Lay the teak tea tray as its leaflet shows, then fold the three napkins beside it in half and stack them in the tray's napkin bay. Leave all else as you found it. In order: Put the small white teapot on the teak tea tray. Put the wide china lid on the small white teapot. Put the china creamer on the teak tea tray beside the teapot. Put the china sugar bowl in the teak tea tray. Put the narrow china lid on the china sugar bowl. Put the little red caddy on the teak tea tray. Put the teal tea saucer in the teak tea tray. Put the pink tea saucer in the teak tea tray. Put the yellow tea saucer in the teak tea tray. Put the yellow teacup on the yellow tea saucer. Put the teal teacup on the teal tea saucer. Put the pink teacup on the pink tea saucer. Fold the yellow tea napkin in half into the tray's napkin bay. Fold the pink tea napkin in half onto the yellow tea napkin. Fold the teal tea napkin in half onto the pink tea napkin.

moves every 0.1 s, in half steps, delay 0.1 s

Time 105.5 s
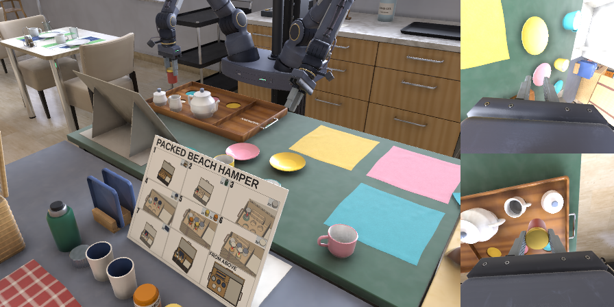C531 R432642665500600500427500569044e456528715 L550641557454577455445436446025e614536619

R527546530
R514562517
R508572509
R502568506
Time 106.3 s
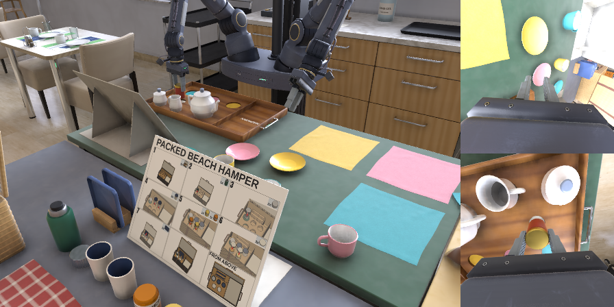C531 R436664669500600500428500569044e449536704 L550641557454577455445436446025e614536619

hold
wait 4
R501500502
R501502502
R501506502
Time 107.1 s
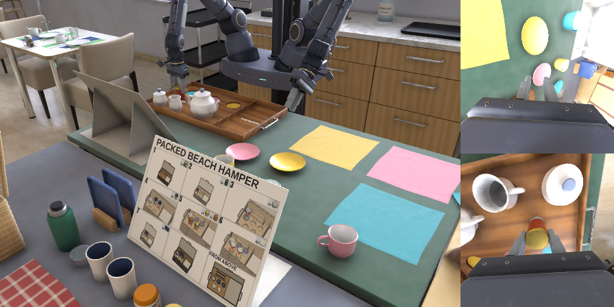C531 R436665669500600500427500569044e448536703 L550641557454577455445436446025e614536619

R500506503
R500506503
R500506503
R501506502
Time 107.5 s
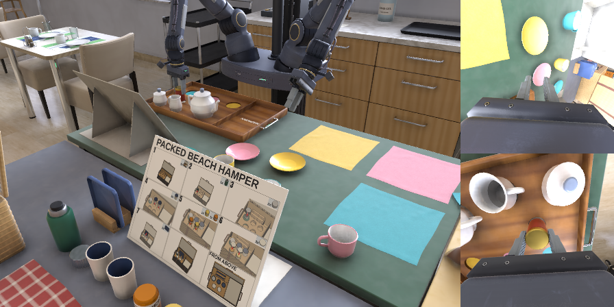C531 R436666670500600500427500569044e448537702 L550641557454577455445436446025e614536619

R501506502
R501506502
R501504502
R500504503
